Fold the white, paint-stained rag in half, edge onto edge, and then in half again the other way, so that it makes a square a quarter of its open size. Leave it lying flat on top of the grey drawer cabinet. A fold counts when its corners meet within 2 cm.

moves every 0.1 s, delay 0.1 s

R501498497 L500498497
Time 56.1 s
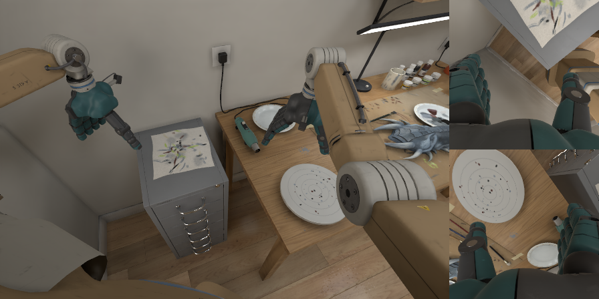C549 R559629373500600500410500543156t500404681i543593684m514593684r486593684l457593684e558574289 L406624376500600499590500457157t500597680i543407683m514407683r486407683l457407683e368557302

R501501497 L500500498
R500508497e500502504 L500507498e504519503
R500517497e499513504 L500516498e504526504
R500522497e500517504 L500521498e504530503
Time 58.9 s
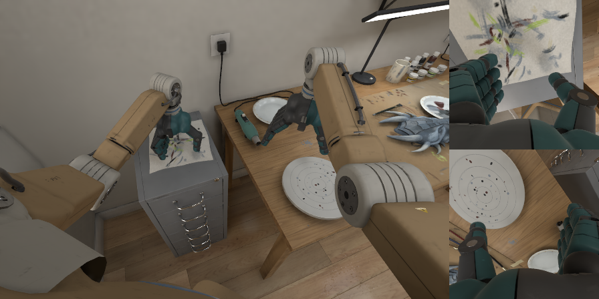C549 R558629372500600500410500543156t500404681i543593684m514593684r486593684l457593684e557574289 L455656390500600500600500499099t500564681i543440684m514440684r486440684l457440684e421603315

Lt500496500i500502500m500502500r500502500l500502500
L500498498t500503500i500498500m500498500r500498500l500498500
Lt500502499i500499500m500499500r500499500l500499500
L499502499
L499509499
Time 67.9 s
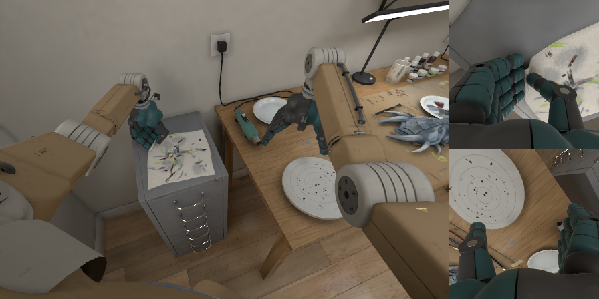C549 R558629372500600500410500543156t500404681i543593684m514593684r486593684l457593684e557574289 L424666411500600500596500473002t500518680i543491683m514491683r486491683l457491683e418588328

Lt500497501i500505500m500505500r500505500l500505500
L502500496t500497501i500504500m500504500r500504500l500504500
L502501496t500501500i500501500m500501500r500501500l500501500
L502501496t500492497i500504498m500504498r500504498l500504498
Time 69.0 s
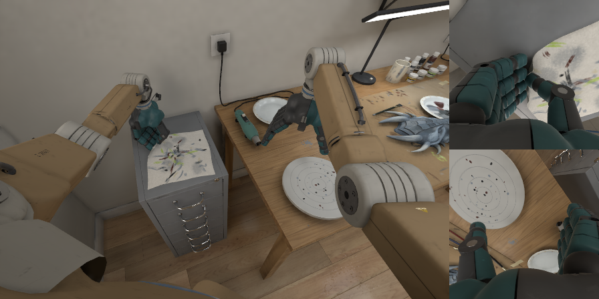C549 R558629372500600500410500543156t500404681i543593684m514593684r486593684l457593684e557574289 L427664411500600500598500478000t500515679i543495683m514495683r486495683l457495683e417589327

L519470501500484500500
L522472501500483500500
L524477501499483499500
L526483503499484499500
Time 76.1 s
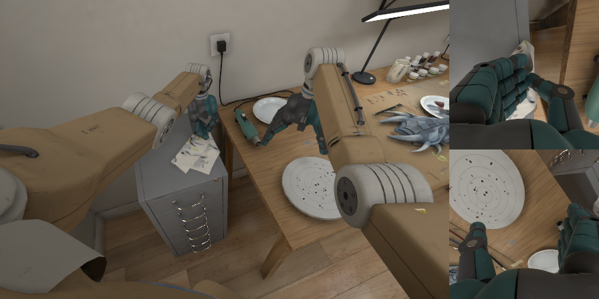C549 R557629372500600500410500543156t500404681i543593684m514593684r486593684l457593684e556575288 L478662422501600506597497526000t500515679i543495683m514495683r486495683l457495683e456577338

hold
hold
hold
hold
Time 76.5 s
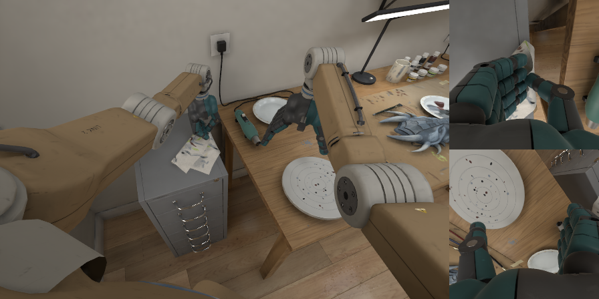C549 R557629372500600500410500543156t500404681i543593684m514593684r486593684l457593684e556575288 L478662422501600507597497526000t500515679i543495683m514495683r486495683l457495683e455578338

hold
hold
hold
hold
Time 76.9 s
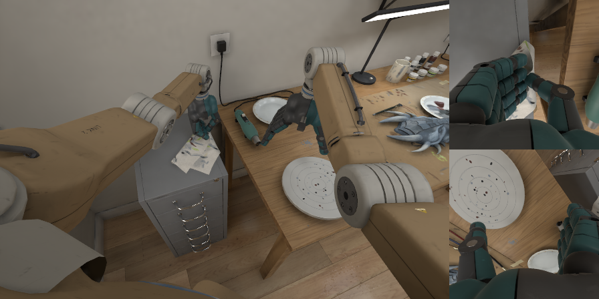C549 R558629372500600500410500543156t500404681i543593684m514593684r486593684l457593684e556575288 L478662422501600507597497526000t500515679i543495683m514495683r486495683l457495683e455578338

hold
hold
hold
hold
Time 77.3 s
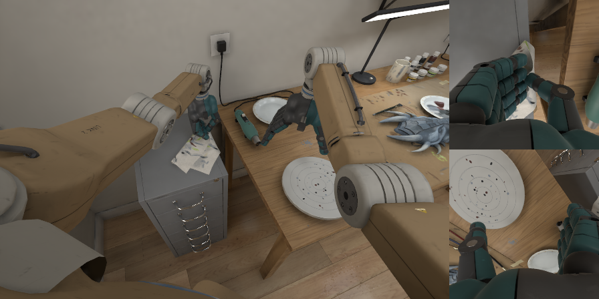C549 R558629372500600500410500543156t500404681i543593684m514593684r486593684l457593684e556575288 L478662422501600507597497526000t500515679i543495683m514495683r486495683l457495683e455578338

hold
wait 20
L497499493501500494500
L495502491501500487500
L492505490500501485500
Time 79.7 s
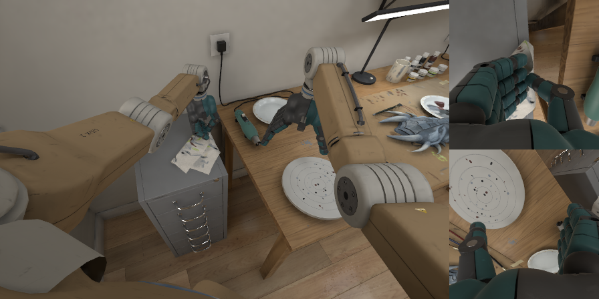C549 R557629372500600500410500543156t500404681i543593684m514593684r486593684l457593684e556575288 L476663421510599507596488526000t500515679i543495683m514495683r486495683l457495683e449583336

L495504492500501486500
L498501494500500491500
hold
hold
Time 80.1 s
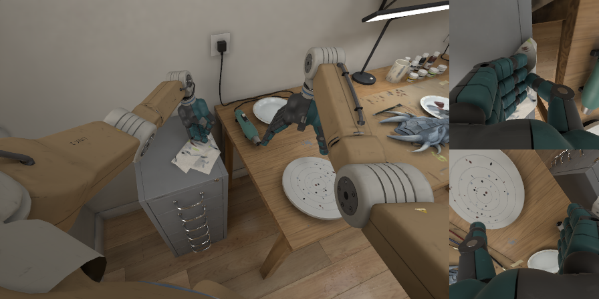C549 R558629372500600500410500543156t500404681i543593684m514593684r486593684l457593684e557575288 L476665420523597507594476525000t500515679i543495683m514495683r486495683l457495683e443585334

hold
R500498496
hold
L499497496
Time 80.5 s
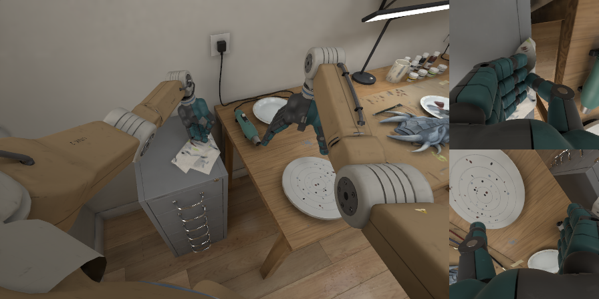C549 R558629372500600500410500543156t500404681i543593684m514593684r486593684l457593684e557575288 L476665420523597507594476525000t500515679i543495683m514495683r486495683l457495683e443585334

R500498497
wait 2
L500497496
L501498496
L501499496
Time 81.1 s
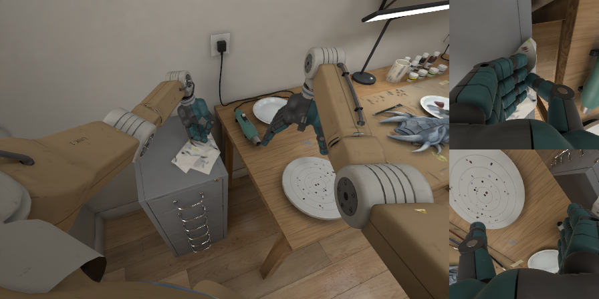C549 R558629372500600500410500543156t500404681i543593684m514593684r486593684l457593684e557575288 L476665420523597507594476525000t500515679i543495683m514495683r486495683l457495683e443585334

L501500496
hold
hold
L500499496
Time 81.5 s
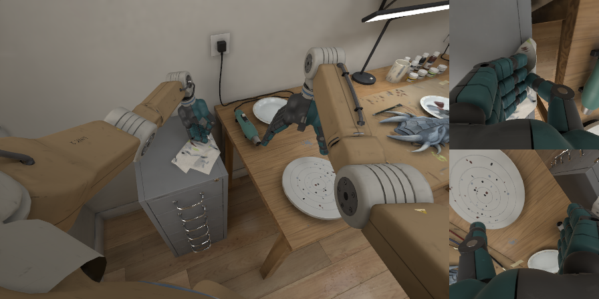C549 R558629372500600500410500543156t500404681i543593684m514593684r486593684l457593684e557575289 L476666420523597507594476525000t500515679i543495683m514495683r486495683l457495683e443585335

L495499495500497500500
L489500494500493501500
L482502492499490502500
L477503490499487502500
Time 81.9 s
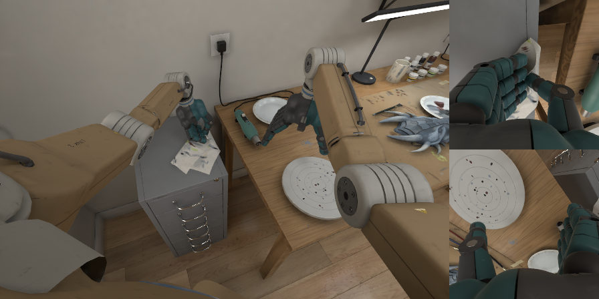C549 R558629372500600500410500543156t500404681i543593684m514593684r486593684l457593684e556575289 L472666420522597508591477533000t500515679i543495683m514495683r486495683l457495683e440588333

L474504488499485503500
L473505486498485503500
L475506485498485503500
L475507484497485503500
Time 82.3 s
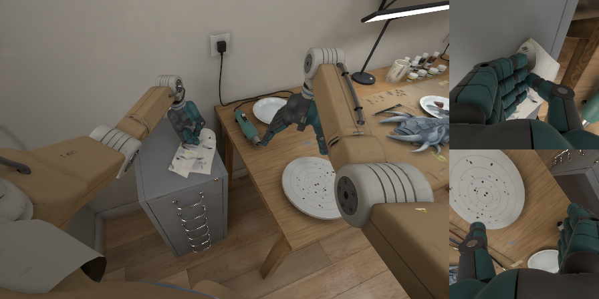C549 R558629372500600500410500543156t500404681i543593684m514593684r486593684l457593684e557575289 L462666416516598511583480553000t500515679i543496683m514496683r486496683l457496683e431594328

L475507483497485503500
L475507481497486503500
L476507479497486503500
L476507479497485503500
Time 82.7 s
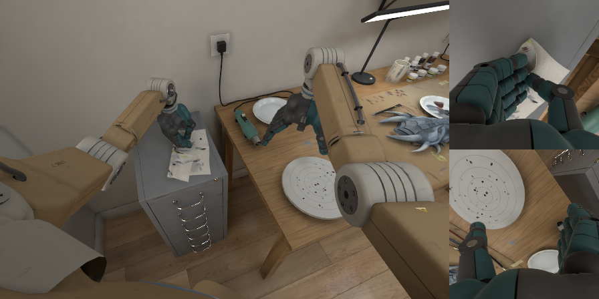C549 R557629372500600500410500543156t500404681i543593684m514593684r486593684l457593684e557574289 L452666411511599511570484570000t500515679i543496683m514496683r486496683l457496683e423597323

L481506481497488503500
L486506484497491502500
L491506489
L495506493498498501500
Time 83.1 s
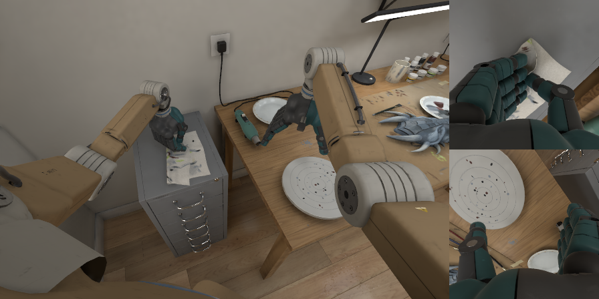C549 R558629372500600500410500543156t500404681i543593684m514593684r486593684l457593684e557574290 L447666406508599510561487579000t500515679i543496683m514496683r486496683l457496683e418599319

hold
hold
hold
hold
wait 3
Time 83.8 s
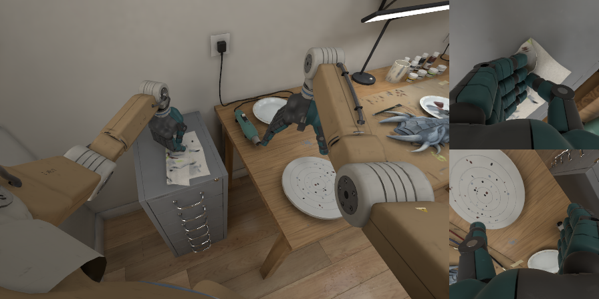C549 R558629372500600500410500543156t500404681i543593684m514593684r486593684l457593684e557574289 L447666406507599509560488579000t500515679i543496683m514496683r486496683l457496683e419599319

L499499498498502501500
L501493501497504502500
L506489507497506503500
R501498497 L510487512497508504500
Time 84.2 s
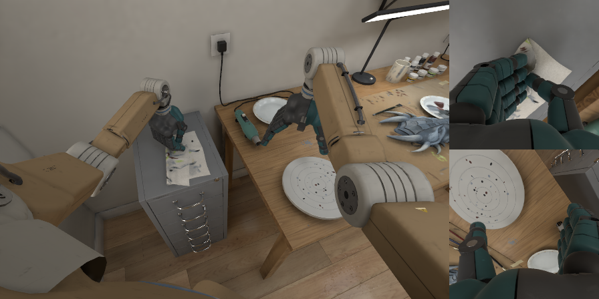C549 R558629372500600500410500543156t500404681i543593684m514593684r486593684l457593684e557574289 L448664407505600506565492576000t500515679i543496683m514495683r486496683l457496683e423597322

L511490514497509504500
L510496513497509504500
L508502510497508503500
L506505506498506502500
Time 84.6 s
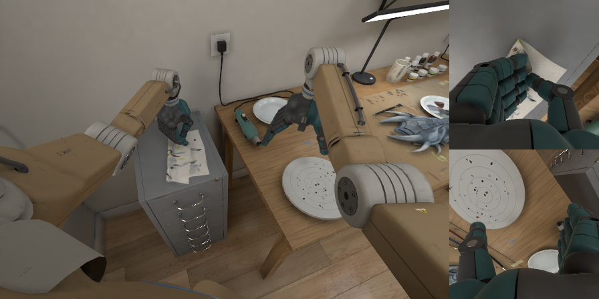C549 R558629372500600500410500543156t500404681i543593684m514593684r486593684l457593684e557575288 L452664413501600500575500566000t500515679i543496683m514496683r486496683l457496683e434588332

hold
L501499497
hold
L500497497
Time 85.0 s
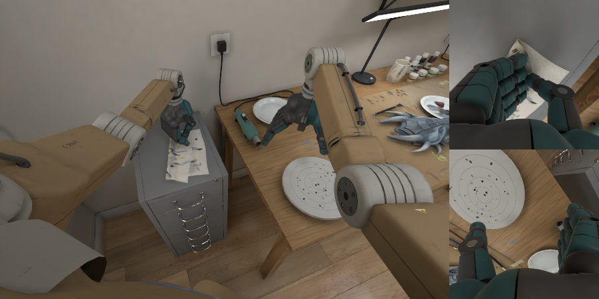C549 R558629372500600500410500543156t500404681i543593684m514593684r486593684l457593684e557575288 L453665414500600499576501565000t500515679i543496683m514496683r486496683l457496683e437587333

hold
hold
L501491498t500481491i500507497m500507497r500507497l500507497
L500484497501500500500t500494496i500495499m500495499r500495499l500495499
L499480495t500509500i500483500m500489500r500489500l500483500
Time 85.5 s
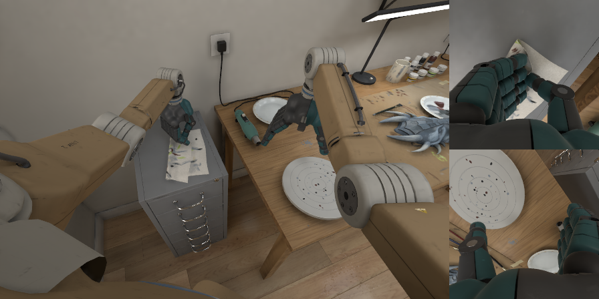C549 R558629372500600500410500543156t500404681i543593684m514593684r486593684l457593684e557575288 L453662414500600500576500565000t500514679i543494683m514494683r486494683l457494683e435588332

L499480492501501500500t500515501i500485500m500483500r500483500l500486500
L499473485501504500500t500516503i500485501m500483501r500484501l500485501
L498469477500508499500t500510501i500490500l500490500
L498476472500512498500i500494500m500494500l500494500
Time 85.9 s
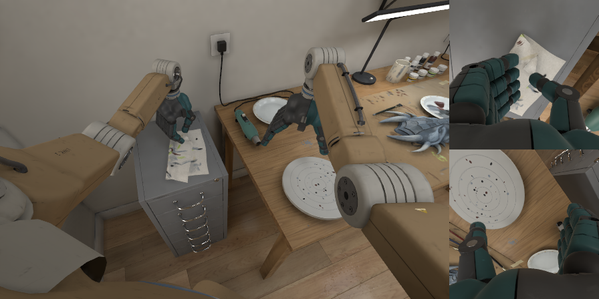C549 R558629372500600499410500543156t500404681i543593684m514593684r486593684l457593684e557575288 L452651409500600502580499560025t500527680i543476684m514476684r486476684l457476684e427592328

L499488471500515497500
L499495470499516498500
L499498470499517498500t500501500
L497501469500517497500
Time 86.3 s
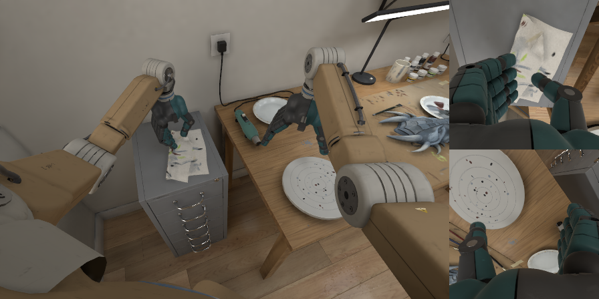C549 R558629372500600500410500543156t500404681i543593684m514593684r486593684l457593684e557574289 L451649395504600502593496536029t500529680i543474683m514474683r486474683l457474683e417597320

L496502468500517497500
L496504468500515498500
L497507470500514498500
L498508474499511498500
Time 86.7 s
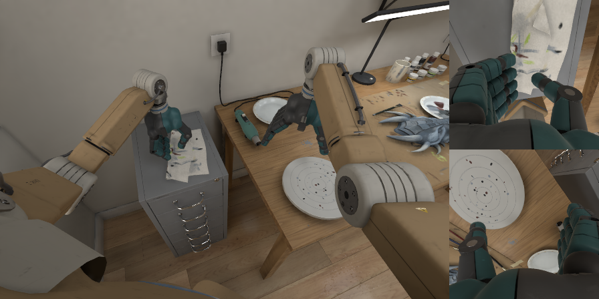C549 R558629372500600500410500543156t500404681i543593684m514593684r486593684l457593684e557574289 L450652382507600502599493514030t500529680i543474683m514474683r486474683l457474683e407602310

L498507479499508499500
L499503488499504499500
L500500495
hold
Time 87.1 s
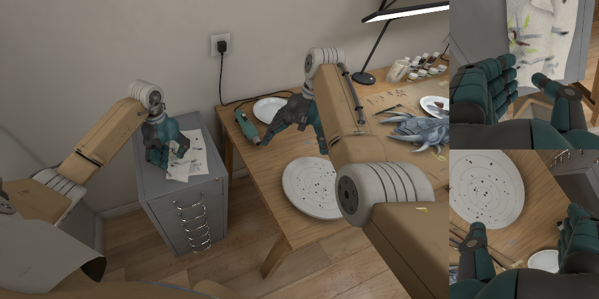C549 R558629372500600500410500543156t500404681i543593684m514593684r486593684l457593684e557574289 L449653378508600501599492509030t500529680i543474683m514474683r486474683l457474683e404603306

L501498499500500500500
L500499498500501500500
L498506497500504500500
L497513495500506500500
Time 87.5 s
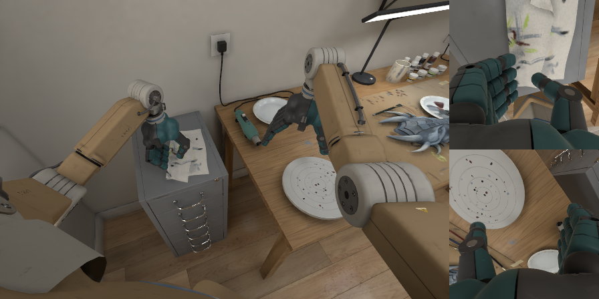C549 R558629372500600500410500543156t500404681i543593684m514593684r486593684l457593684e557574289 L449655378508600500599492506030t500529680i543474683m514474683r486474683l457474683e404603305

L498519495500505500500
L500520496501504500500
L501515497
L502507498501501500500
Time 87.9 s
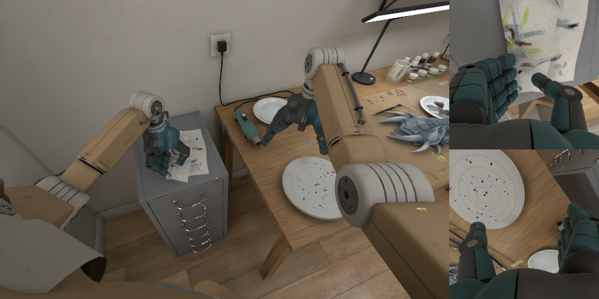C549 R558629372500600500410500543156t500404681i543593684m514593684r486593684l457593684e557574289 L448663377509600500600491500030t500529680i543474683m514474683r486474683l457474683e406607302

L501501499
L501499499500500500500
hold
hold
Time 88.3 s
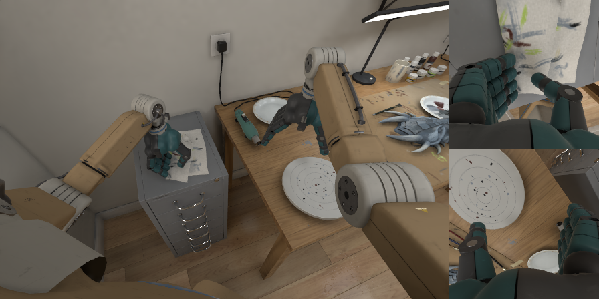C549 R558629372500600500410500543156t500404681i543593684m514593684r486593684l457593684e557574289 L449664377509600500600491499030t500529680i543474683m514474683r486474683l457474683e407607302

hold
hold
hold
L501498500
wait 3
L503499499500498500500
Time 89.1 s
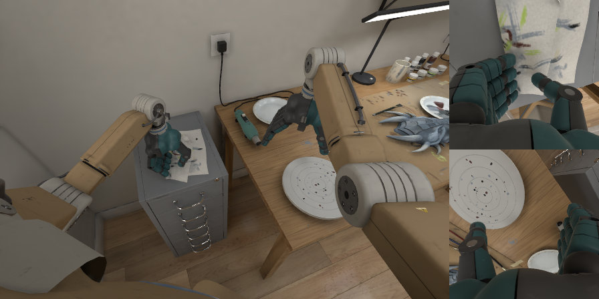C549 R558629372500600500410500543156t500404681i543593684m514593684r486593684l457593684e557574289 L449664377509600500600491499030t500529680i543474683m514474683r486474683l457474683e407607302

L506499499500496500500
L510499501500494500500
L513498503500493500500
L514498504500492500500
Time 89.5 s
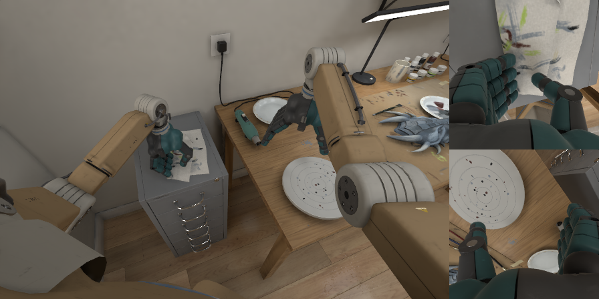C549 R558629372500600500410500543156t500404681i543593684m514593684r486593684l457593684e557574289 L452665378509600500599491506030t500529680i543474683m514474683r486474683l457474683e411608303

L514498504501492500500
L512498503501493500500
L510498502500494500500
hold
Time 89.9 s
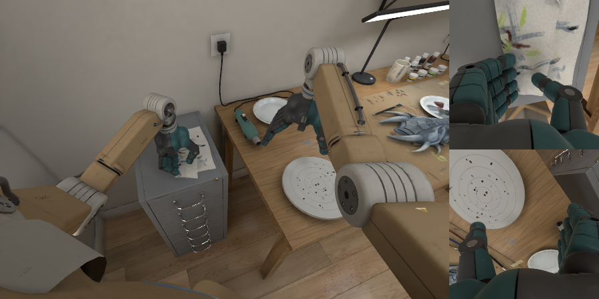C549 R558629372500600500410500543156t500404681i543593684m514593684r486593684l457593684e557574289 L458665380509600502598491518030t500529680i543474683m514474683r486474683l457474683e416609305

L502498500
hold
hold
hold
L503487500500498502500t500506500i500495500m500495500r500495500l500495500
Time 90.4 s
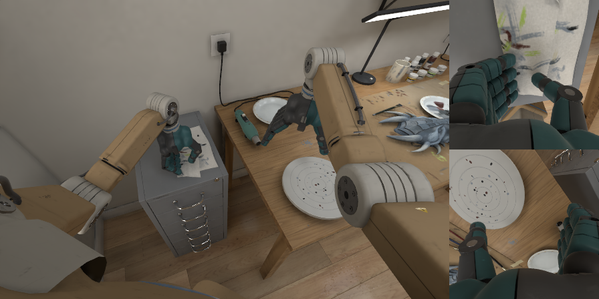C549 R558629372500600500410500543156t500404681i543593684m514593684r486593684l457593684e557574289 L459665380509600502598491519030t500529680i543474683m514474683r486474683l457474683e416609305

L507477501499497504500t500511500i500489500m500489500r500489500l500489500
L513481504499496506500t500516500i500484500m500484500r500484500l500484500
L518493505498495507500t500518500i500482500m500482500r500482500l500482500
L516505504498496506500t500520500i500482500m500482500r500482500l500482500
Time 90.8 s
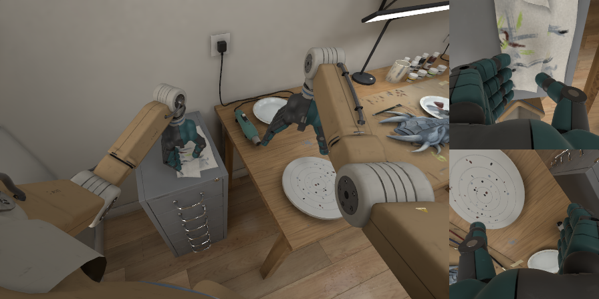C549 R558629372500600500410500543156t500404681i543593684m514593684r486593684l457593684e557574289 L463659382501600500597499526058t500542680i543459684m514459684r486459684l457459684e425609310

L512511502499498504500t500521500i500482500m500482500r500482500l500482500
L505509500500499502500t500521500i500482500m500482500r500482500l500482500
Lt500519500i500484500m500484500r500484500l500484500
L500498498
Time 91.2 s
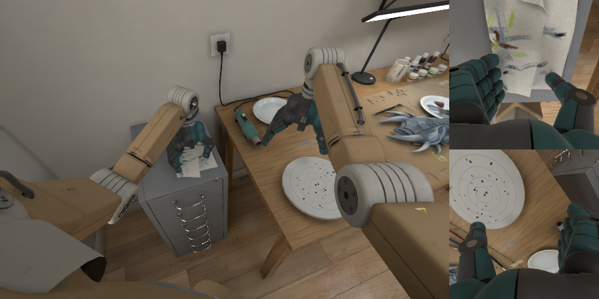C549 R558629372500600500410500543156t500404681i543593684m514593684r486593684l457593684e557575289 L466663383497600499596503528101t500564681i543437684m514437684r486437684l457437684e431610310

hold
Lt500503500i500499500m500499500r500499500l500499500
L502500500t500507500i500495500m500495500r500495500l500495500
L504503501501499501500
